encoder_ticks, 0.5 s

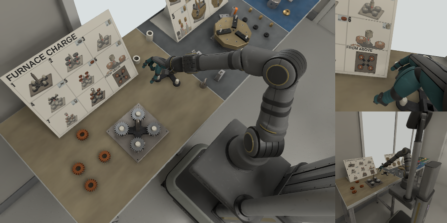R joints 42 24 40 117 105 4 -82, 555 35 83, 20 53 -83, 94 -35 0, 45, tips 13 0 105, 13 79 105, 5 37 62. Torso joints 529. Base. Camera 192 429 912, 21 -36 -91, -73 -68 10
2527,2326,2507,3382,3247,2099,1115,45,13,0,105,13,79,105,5,37,62,529,0,0,2048

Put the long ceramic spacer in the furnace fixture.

2536,2465,2429,3175,3250,2037,1171,45,13,0,105,13,79,105,5,36,62,529,0,0,2048
